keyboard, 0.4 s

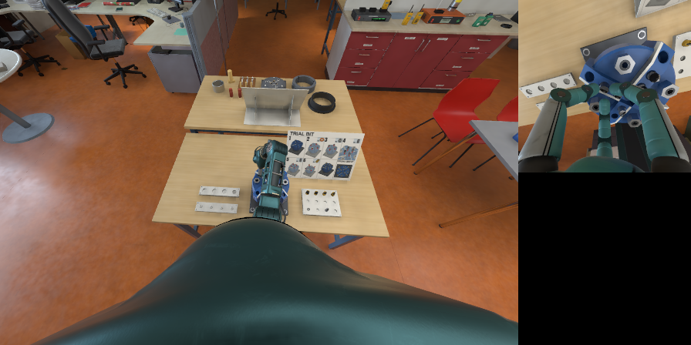R 21 738 467, 0 100 0, 65 0 -76, 20, tips 0 -18 153, 15 9 152, -16 9 153. Camera 958, 0 85 53, 100 0 0

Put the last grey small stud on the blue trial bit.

> r11 w1
